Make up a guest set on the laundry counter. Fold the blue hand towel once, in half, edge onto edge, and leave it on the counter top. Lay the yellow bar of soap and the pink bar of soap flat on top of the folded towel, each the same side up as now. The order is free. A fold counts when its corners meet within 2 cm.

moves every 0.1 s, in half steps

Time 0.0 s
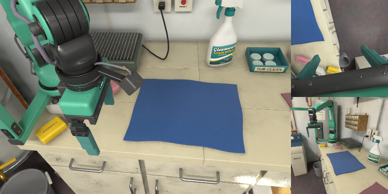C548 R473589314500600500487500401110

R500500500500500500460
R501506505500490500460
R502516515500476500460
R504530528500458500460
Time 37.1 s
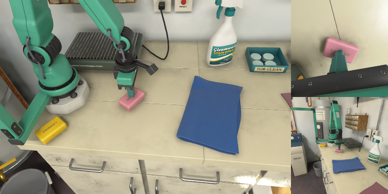C548 R478640381498600500486500401000

R531502503
R515502502
R506502501500498500500
R502502501
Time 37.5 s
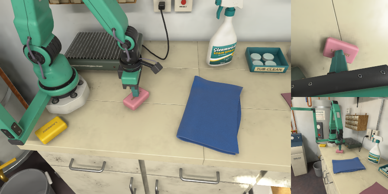C548 R482640381500600500487500401000

hold
R500498500500500500540
R500486500500496500540
R500474500500488500540
R500472500500470500540
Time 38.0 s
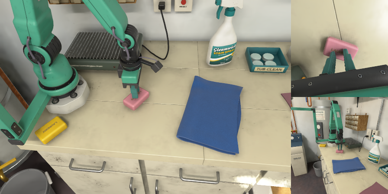C548 R482638381500600500489500401032

R500478500500452500540
R501486498500438500534
R499492497500428500500
R500496496500424500500
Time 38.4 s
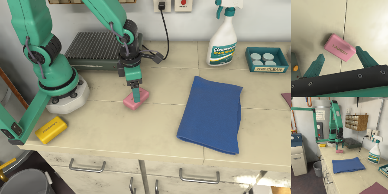C548 R482635381500600500516500401084

R500500496500422500500
R501504498500422500500
R501512498500426500500
R501532498500442500500
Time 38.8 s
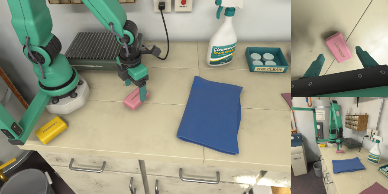C548 R483635381500600500562500422084

R499552497500460500500
R498558499500478500500
R498552499
R500532500
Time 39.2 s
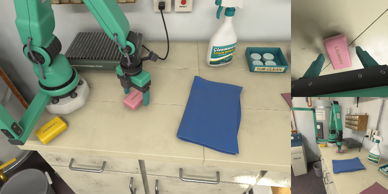C548 R483644380500600500576500434084

R500516500
hold
hold
hold
R500500500500500500460
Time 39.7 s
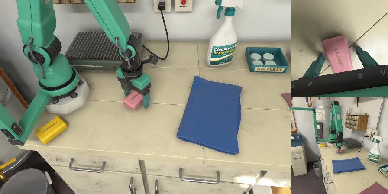C548 R483646380500600500576500435084

R500500500500500500460
R500500500500500500460
R500500500500500500460
R500500500500500500490
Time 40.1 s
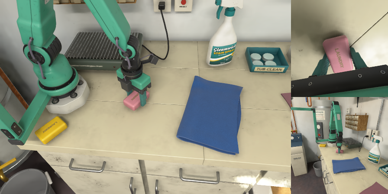C548 R483646380500600500576500435054

R500500500500500500490
R500500500500500500490
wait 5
R500476500
R503452499500502500500
R519426500500510500500
R539416498500520500500
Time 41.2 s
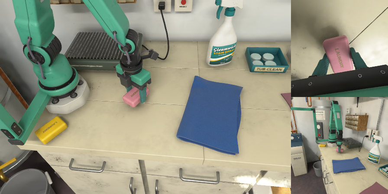C548 R483640380500600500575500433054

R572428497500534500500
R599452495500546500500
R616476494500554500500
R624492493500560500500
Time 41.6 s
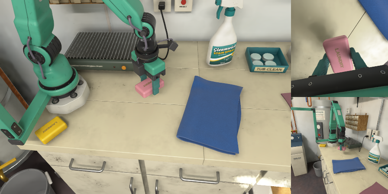C548 R498630380500600500557500418054

R627498496500562500500
R628500494500562500500
R628500494500562500500
R628502494499562497500
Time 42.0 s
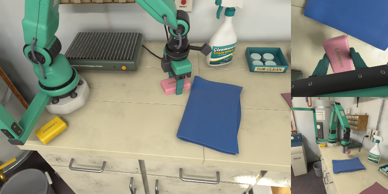C548 R517630379499600500528500404054

R628502494499562497500
R627504496499562497500
R624512493500560500500
R614526494500554500500
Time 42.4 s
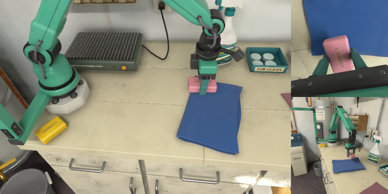C548 R538630378500600500492500400054

R586548494500538500500
R556564497
R527564498499508497500
R512552500
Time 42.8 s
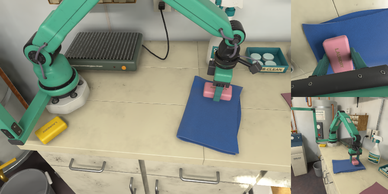C548 R553640377499600500471500404054

R503532499
hold
hold
hold
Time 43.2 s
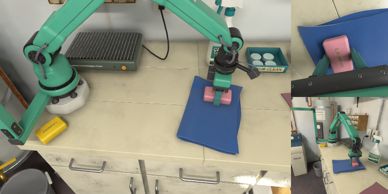C548 R553644377500600500470500404054

R500502500500500500540
R500502500500500500540
R500502500500500500538
hold
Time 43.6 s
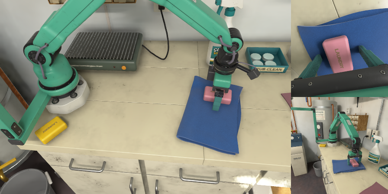C548 R553644377500600500470500404100

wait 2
R500494500
R500470500
R498442499
R486412496501500503500
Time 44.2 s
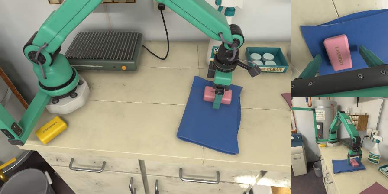C548 R553640377500600500470500404100

R466400491501502505500
R431414483502502508500
R398442475502504513500
R376470469502504515500
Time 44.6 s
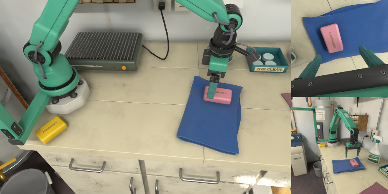C548 R546626375497600500470499405100

R367486465502506515500
R364496466502508515500
R361498467504510516500
R363500468504510516500
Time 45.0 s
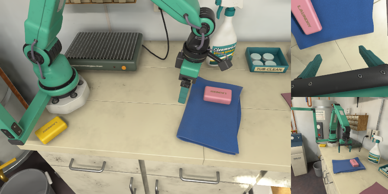C548 R521624369488599502465498406100

R363500468504512516500
R363500468507514516500
R363498470507518516500
R363498470507520516500
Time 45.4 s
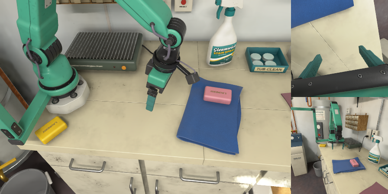C548 R497623363480598507458498409100

R365498471508524514500
R364500473508526514500
R366500474509530515500
R366498474511536513500
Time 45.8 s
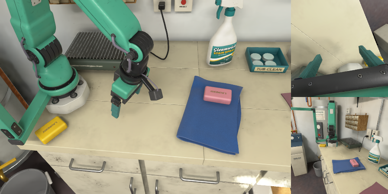C548 R474623357474595515445498416100

R367498475511540513500
R369498476512546512500
R373498478513552510500
R376502480513558510500
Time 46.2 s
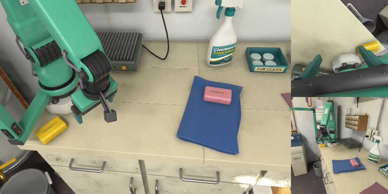C548 R454623352473593526429499430100

R381508484514560508500
R396528497512554507500
R414550513510546504500
R442562526505530503500
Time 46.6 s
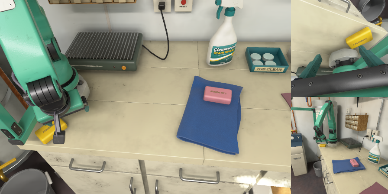C548 R432627350482589543408501460100

R466562529503516502500
R486542522
R497522512499502502500
hold
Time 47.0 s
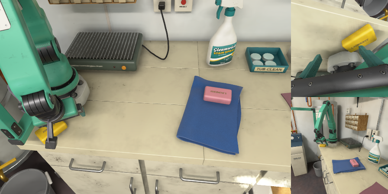C548 R428635354484588545406500467100

hold
hold
R498510503
R498518508
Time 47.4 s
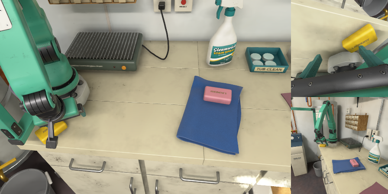C548 R428635354484588545406500467100

R496522510
R496522510
hold
R498508503
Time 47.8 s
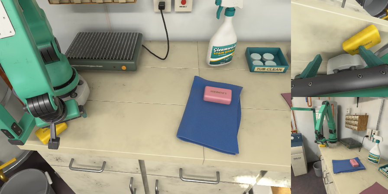C548 R427639356484588545406500467100

hold
hold
hold
hold
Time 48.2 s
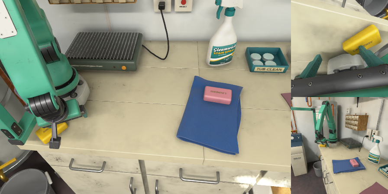C548 R428639356484588545406499467100

R499502502501498498500
R505502503501492498500
R515504507501484498500
R524504510499476497500
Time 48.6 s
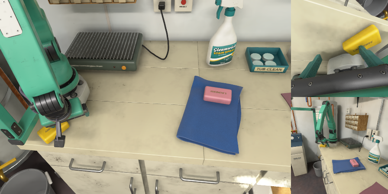C548 R430639357481588544408499461100

R532504513498470496500
R538504514496464495500
R544506515496460495500
R546508516495458492500
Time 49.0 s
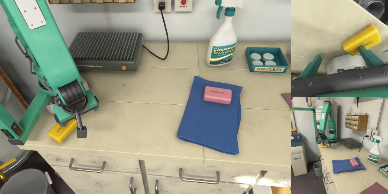C548 R437639360473589537418498443100

R550510514492458490500
R551510512489460487500
R554512507489460484500
R553514505489462479500
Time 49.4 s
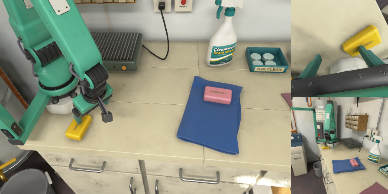C548 R447639364470592524433497426101

R557514499487464476500
R560514494486466473500
R563514489487468468500
R563514485487470468500
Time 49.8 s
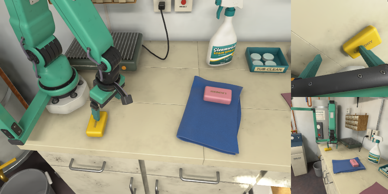C548 R460640368480597510447498415101

R566512480488472467500
R567510475488476469500
R563508473491478473500
R557506479494482480500
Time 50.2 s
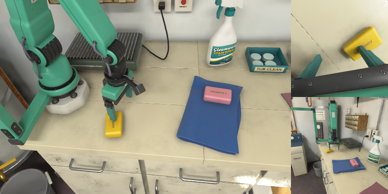C548 R472640367495600502459500409100

R545506488494488487500
R529506494
hold
hold
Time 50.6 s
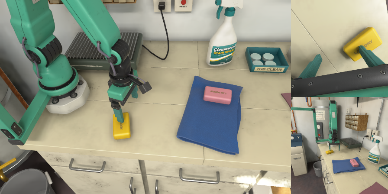C548 R476640366500600500462500407100

hold
R503504499500498500500
hold
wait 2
R498486499500502500484
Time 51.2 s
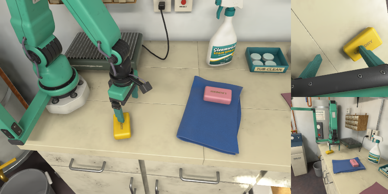C548 R477640366500600500463500407100

R498474496500506500500
R496468488500522500500
R494474480500540500500
R491486473500556500500
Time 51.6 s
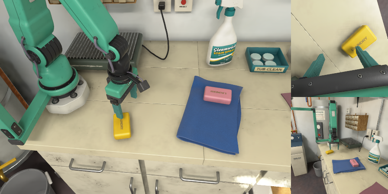C548 R476636364500600500453500412084

R488494469500566500500
R488498467500572500500
R488498467500574500500
R488500467500574500500
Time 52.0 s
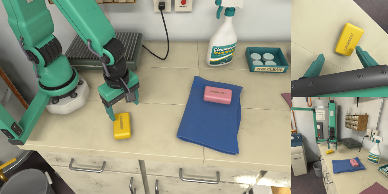C548 R474635360500600500426500433084

R488500467500574500500
R488504467500572500500
R488512467500568500500
R491534476500552500500
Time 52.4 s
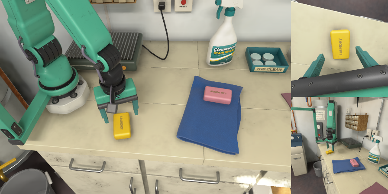C548 R472635353500600500403500475084

R495556485500532500500
R497560493
R498550499
R500530500
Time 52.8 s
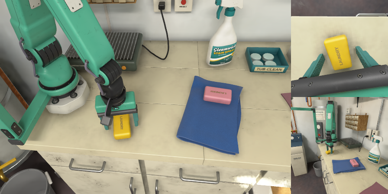C548 R471643351500600500401500489084

hold
hold
R500502500
hold
hold
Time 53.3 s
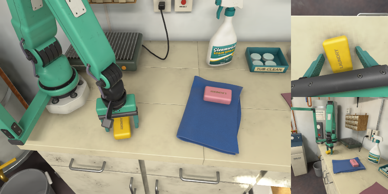C548 R471646351500600500401500489084

R500500500500500500460
R500500500500500500460
R500500500500500500460
R500500500500500500460
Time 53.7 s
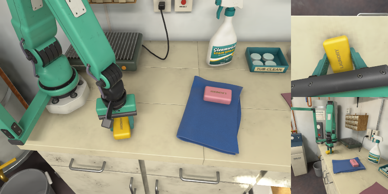C548 R471646351500600500401500489054

R500500500500500500490
R500500500500500500490
R500500500500500500490
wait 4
R500476500
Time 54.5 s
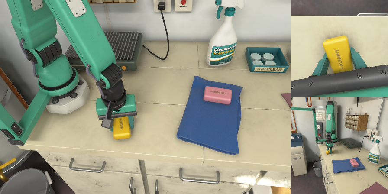C548 R471646351500600500401500489054

R504450500500498500500
R522424499500488500500
R542414500500476500500
R574430498500460500500
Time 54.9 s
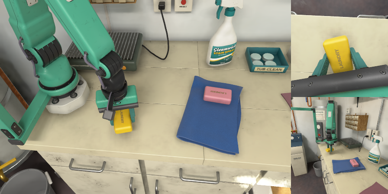C548 R473638351500600500401500486054

R602454499500448500500
R619478500500440500500
R627492500500438500500
R629498499500438500500
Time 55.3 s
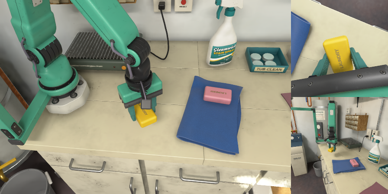C548 R492630351499600500412500453054

R630500498498440499500
R632500499499442497500
R631500500499444497500
R631502500500444500500
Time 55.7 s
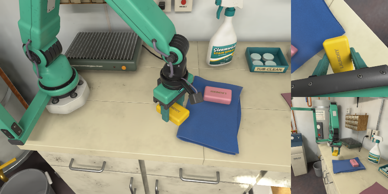C548 R515630351500600500433500426054

R629502499500446500500
R626512497500450500500
R619524498499456497500
R591548497499468497500
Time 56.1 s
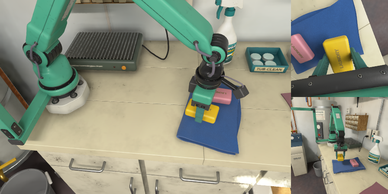C548 R536632351499600500458500409054

R559564496
R528566496
R511554497500498500500
R504532498
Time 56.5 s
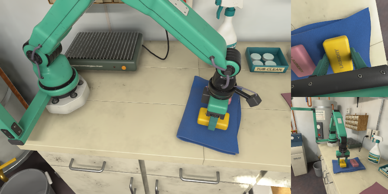C548 R544642351500600500466500406054

hold
hold
hold
R498502499500500500527
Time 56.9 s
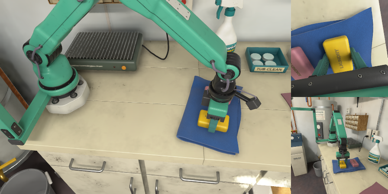C548 R544644351500600500466500406054

hold
hold
hold
hold
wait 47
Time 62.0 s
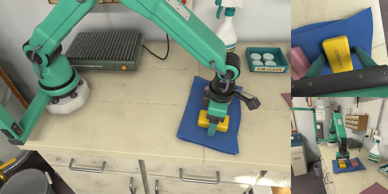C548 R544644351500600500466500406081

R500486500
R500460500
R496428502
R490402505
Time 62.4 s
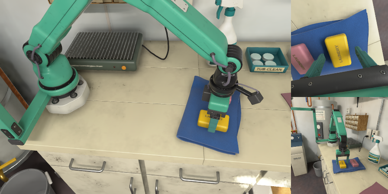C548 R543636351500600500466500406081

R473392509
R453392516
R431402521
R416416526
